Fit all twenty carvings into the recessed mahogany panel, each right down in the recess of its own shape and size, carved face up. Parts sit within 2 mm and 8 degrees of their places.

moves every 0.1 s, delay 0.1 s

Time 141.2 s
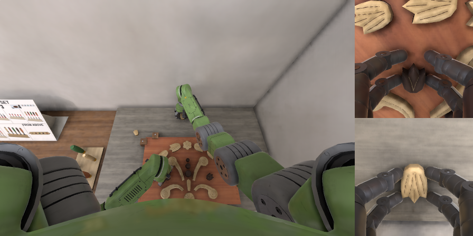C561 R509704373499600500400499493024t518480647i518521648m482523648r482477648e533624301 L483698274501600499555500584029t518524646i518478646m482476646r482525646e426634221 E500560

R501492498t500511494i500482491m500479491r500521491 L501493499t500505500i500493501m500494501
R501484499t500515493i500479490m500475489r500525489 L501488499500500501500t500501500i500495500m500498500r500501500
R500476499i500481492 L501485498i500499500
R500472499t500513495m500477491 L501485498m500501500
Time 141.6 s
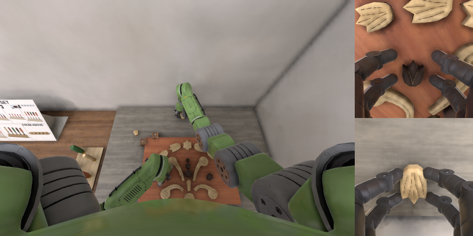C561 R509698372499600500400499493021t518481645i518518645m482522646r482478646e533625299 L483694274500600499555501584041t518528646i518471646m482471647r482529647e426633221 E500560

R500474499 L501490499m500501500
R501480499
R501488499
hold
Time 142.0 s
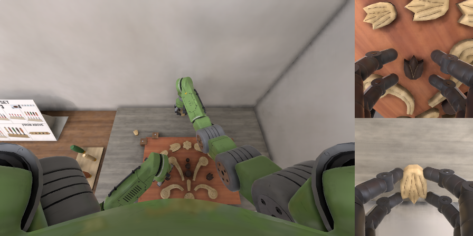C561 R509690372499600501400499493021t518481645i518518645m482522646r482478646e533625299 L483691274500600499555501584040t518528646i518472647m482472647r482528647e426633222 E500560

hold
hold
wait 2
R500499498
hold
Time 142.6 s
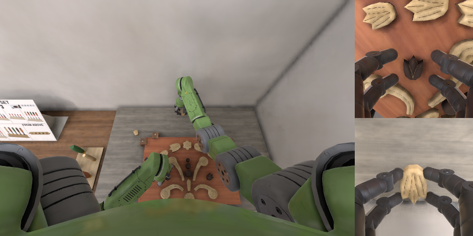C561 R509690372499600500400499493021t518481645i518518645m482522646r482478646e533625299 L483691274500600499555501584040t518528646i518472647m482472647r482528647e426633222 E500560

hold
hold
B498497500
B492487500
B484473500
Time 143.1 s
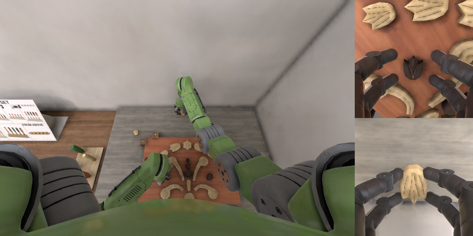C561 R509690372499600500400499493021t518481645i518518645m482522646r482478646e535625297 L484692274500600499555501584040t518528646i518472647m482472647r482528647e428633221 E500560

L504499496501500501500 B477461501
B472453501
B471452500
B473456500
